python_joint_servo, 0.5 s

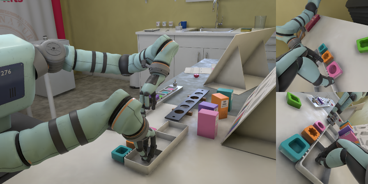R joints 87 12 -41 56 100 -86 -12, 599 114 15, 0 0 -100, 6 100 0, 0, tips 11 41 102, 18 38 104, 4 40 104. L joints 61 65 -22 95 139 -108 -15, 536 248 84, -1 0 -100, -4 100 0, 33, tips 13 -8 105, 13 -70 105, 5 -37 62. Torso joints 129. Base. Camera 873 -328 384, -51 79 -33, 85 53 -5
right.servo_j([1.515, 0.205, -0.720, 0.984, 1.749, -1.506, -0.210])
right.gripper.move(0.000)
right.move_thumb(0.011, 0.041, 0.102)
right.move_index(0.018, 0.038, 0.104)
right.move_middle(0.004, 0.040, 0.104)
left.servo_j([1.066, 1.128, -0.385, 1.651, 2.430, -1.880, -0.256])
left.gripper.move(0.033)
left.move_thumb(0.013, -0.008, 0.105)
left.move_index(0.013, -0.070, 0.105)
left.move_middle(0.005, -0.037, 0.062)
torso.move(0.129)
base.move(0.000, 0.000, 0.000)

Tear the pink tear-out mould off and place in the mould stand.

right.servo_j([1.513, 0.204, -0.720, 0.984, 1.747, -1.505, -0.211])
right.move_thumb(0.016, 0.062, 0.090)
right.move_index(0.016, 0.024, 0.095)
right.move_middle(0.004, 0.032, 0.100)
left.servo_j([1.118, 1.058, -0.432, 1.588, 2.448, -1.935, -0.319])
left.move_thumb(0.012, -0.008, 0.105)
